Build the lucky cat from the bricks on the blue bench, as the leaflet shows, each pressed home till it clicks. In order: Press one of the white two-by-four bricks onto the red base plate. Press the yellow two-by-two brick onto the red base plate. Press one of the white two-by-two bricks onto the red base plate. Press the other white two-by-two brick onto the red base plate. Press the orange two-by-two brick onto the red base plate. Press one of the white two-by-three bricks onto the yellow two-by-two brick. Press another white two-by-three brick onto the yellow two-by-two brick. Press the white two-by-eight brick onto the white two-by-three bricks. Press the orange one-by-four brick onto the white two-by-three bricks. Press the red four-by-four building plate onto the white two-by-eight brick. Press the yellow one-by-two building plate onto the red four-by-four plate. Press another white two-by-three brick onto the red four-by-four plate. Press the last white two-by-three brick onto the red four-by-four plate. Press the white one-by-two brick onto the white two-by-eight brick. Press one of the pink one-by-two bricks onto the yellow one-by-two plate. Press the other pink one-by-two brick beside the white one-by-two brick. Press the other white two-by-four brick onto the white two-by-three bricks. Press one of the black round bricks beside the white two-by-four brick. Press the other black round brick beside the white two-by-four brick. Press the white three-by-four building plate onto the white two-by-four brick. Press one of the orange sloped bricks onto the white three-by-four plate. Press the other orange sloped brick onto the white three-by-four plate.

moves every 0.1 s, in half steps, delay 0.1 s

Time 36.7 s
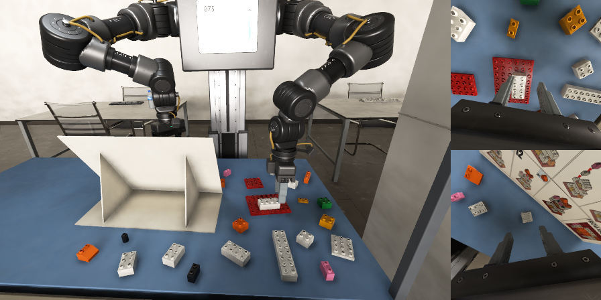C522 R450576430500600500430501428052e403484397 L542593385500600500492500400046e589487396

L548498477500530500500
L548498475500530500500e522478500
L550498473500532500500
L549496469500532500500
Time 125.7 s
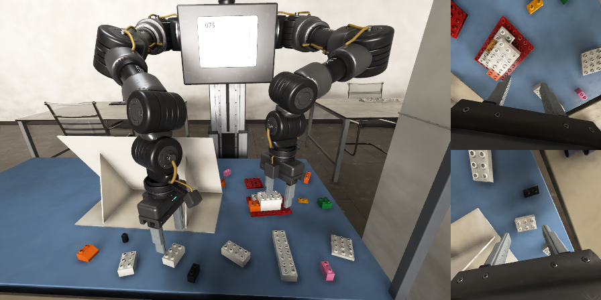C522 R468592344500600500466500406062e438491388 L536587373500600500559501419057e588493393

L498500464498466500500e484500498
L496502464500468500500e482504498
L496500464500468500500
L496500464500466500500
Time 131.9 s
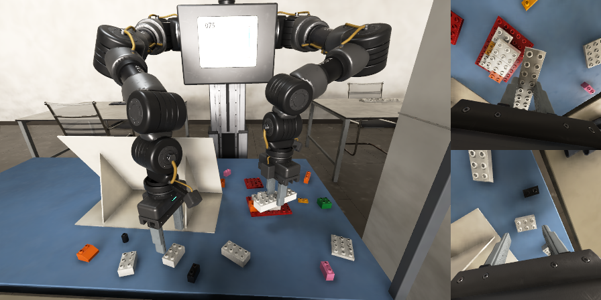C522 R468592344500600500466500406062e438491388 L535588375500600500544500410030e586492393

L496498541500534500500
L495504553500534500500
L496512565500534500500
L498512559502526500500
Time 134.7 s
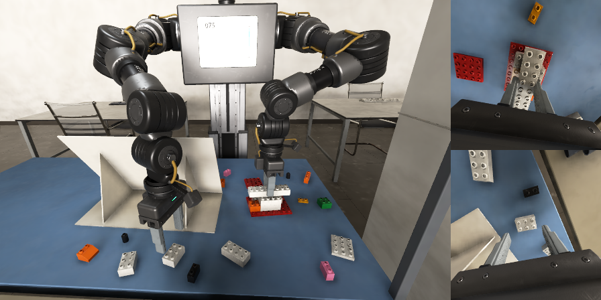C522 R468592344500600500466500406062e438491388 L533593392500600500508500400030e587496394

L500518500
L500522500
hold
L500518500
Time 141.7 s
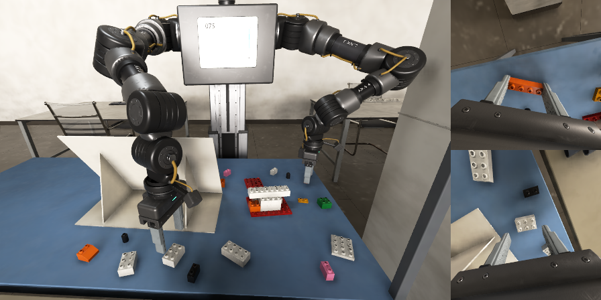C522 R468592344500600500466500406062e438491388 L581605432500600500452500412062e635505425

L500458500
L495434494500502500500
L491422487502506500500e488442465
L482420482502510500500
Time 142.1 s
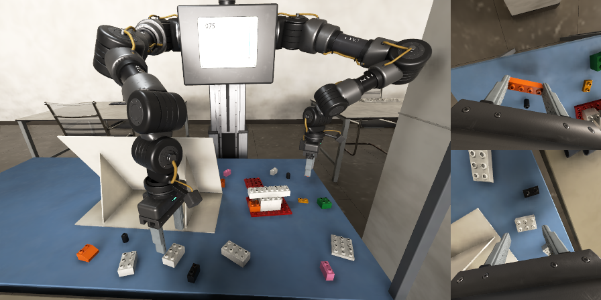C522 R468592344500600500466500406062e438491388 L580595431500600499451499413062e636500423

L474430478502514500500
L460458466500522500500
L449486451500530500500
L444500445500534498500
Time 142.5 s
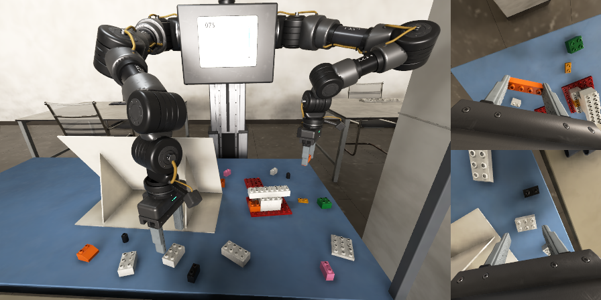C522 R468592344500600500466500406062e438491388 L574583425499600500440500420062e630489414

L442500445500534500500
L442500445500534500500
L445500447500534500500
L444496445500534500500e442486466
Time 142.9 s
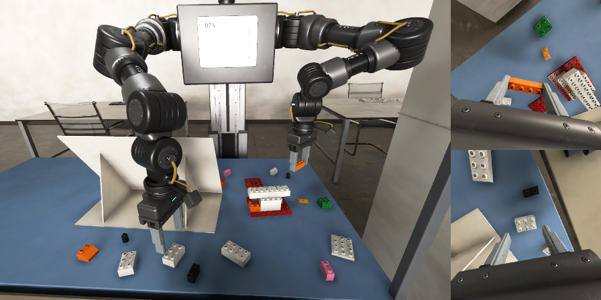C522 R468592344500600500466500406062e438491388 L562583413500600500422500437062e617489404

L444494445500534500500
L442498443498534500500
L442502443498534502500
L444502441500534502500
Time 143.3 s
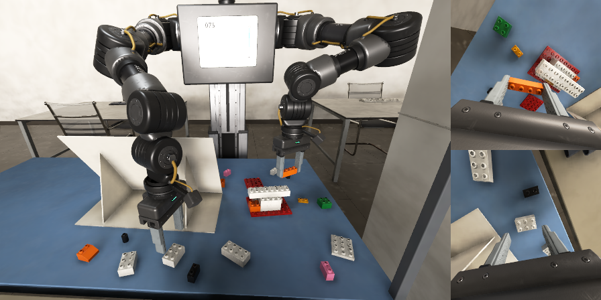C522 R468592344500600500466500406062e438491388 L548583400500600500408500462062e602487396

L448500441500534500500
L448500443498534500500
L449502449498532500500
L460512462500522500500
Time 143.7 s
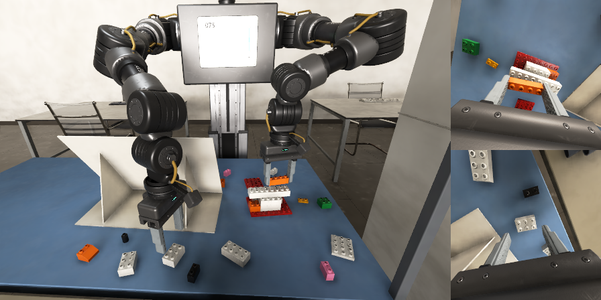C522 R468592344500600500466500406062e438491388 L539583389500600500401500483062e593486393

L475522474500512500500
L491518489
hold
hold
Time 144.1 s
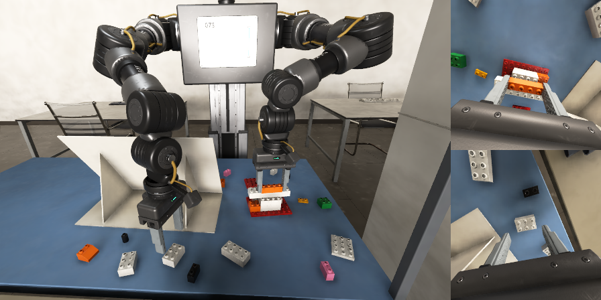C522 R468592344500600500466500406062e438491388 L534586384500600501400500491062e586487392

hold
hold
L502502502500502500500
L502504502
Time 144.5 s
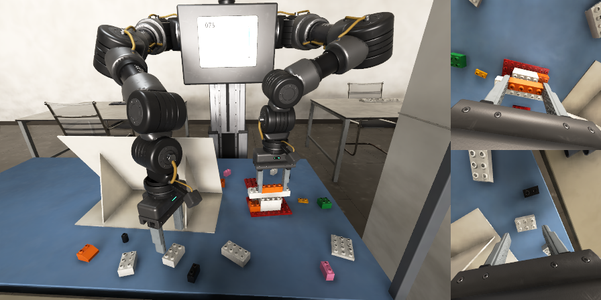C522 R468592344500600500466500406062e438491388 L534586384500600500400500491062e586487392

L502506502
L502508502
L500512502
L500512500
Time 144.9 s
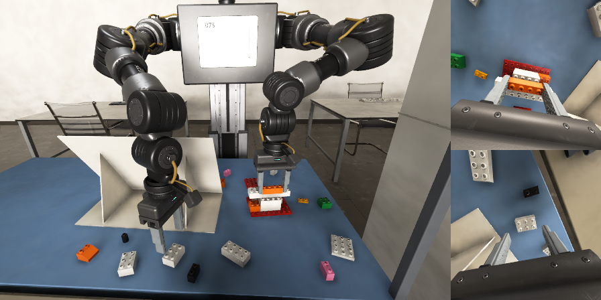C522 R468592344500600500466500406062e438491388 L535588385500600500400500492062e587488392

L500512500
L500512500
L500512500
L500512500
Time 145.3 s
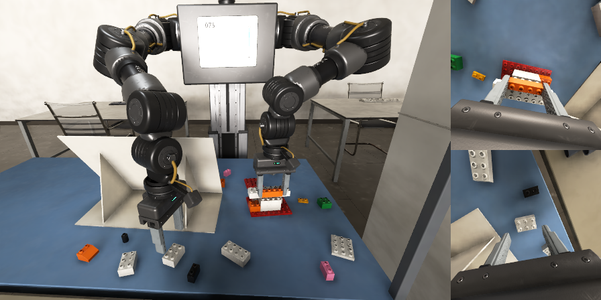C522 R468592344500600500466500406062e438491388 L535591385500600501400500492062e586491393

hold
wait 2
L498500500
L498502500
L498504502
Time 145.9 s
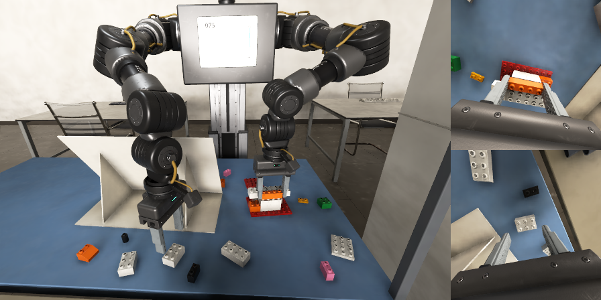C522 R468592344500600500466500406062e438491388 L534592385500600500400500492062e586491393

L498506502
hold
L500502500
hold
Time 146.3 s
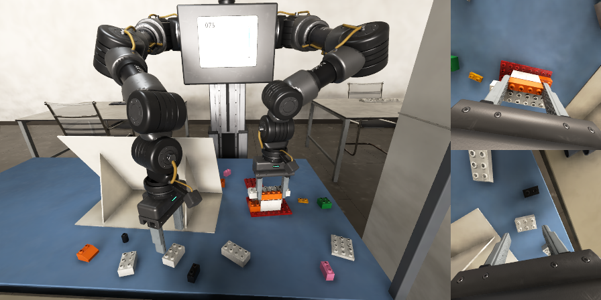C522 R468592344500600500466500406062e438491388 L534593385500600500400500492062e585492393

hold
L500504500
L500510500
L500514500
L500516500
hold
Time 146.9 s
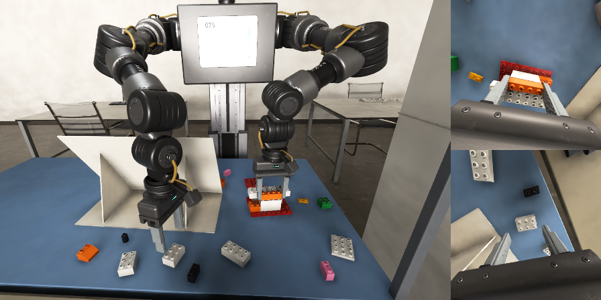C522 R468591344500600500466500406062e438491388 L534593385500600500400500492062e585492393

L502518500
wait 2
L502516500
L502510500
L502506500
hold
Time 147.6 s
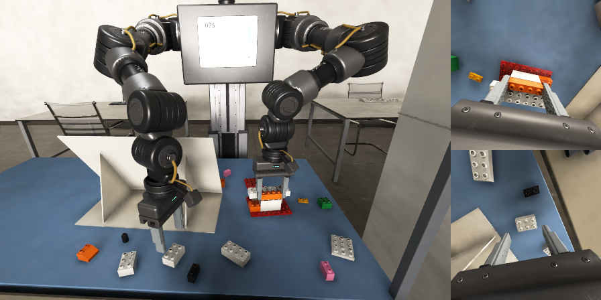C522 R468592344500600500466500406062e438491388 L534593385500600501400500492062e586492393

L502504500
L504504500
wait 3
L502502502
hold
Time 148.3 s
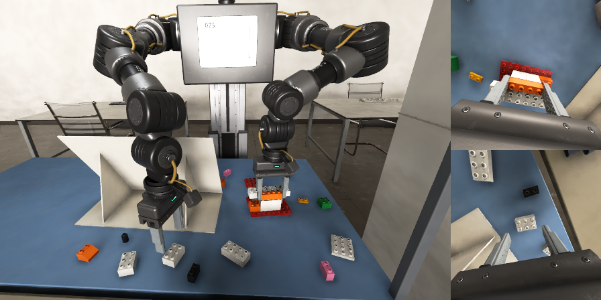C522 R468592344500600500466500406062e438491388 L534593385500600500400500492062e586492393

hold
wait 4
L502502502
L502508502
L500514500
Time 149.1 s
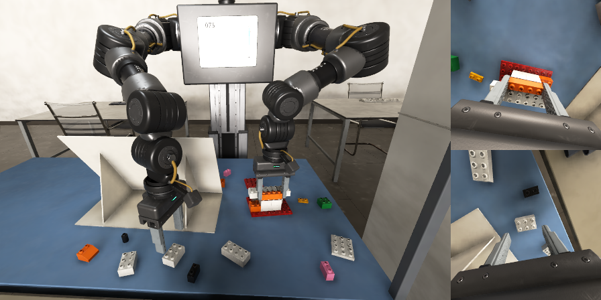C522 R468592344500600500466500406062e438491388 L534593385500600500400500492062e586492393

L500514500
L500514500
L500514500
L500516500
hold
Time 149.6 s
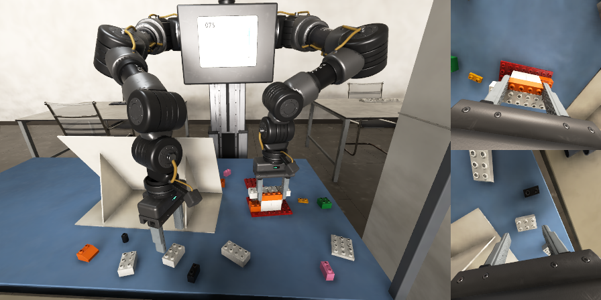C522 R468591344500600500466500406062e438491388 L534594385500600500400500492062e586493393

hold
L500502498
hold
hold
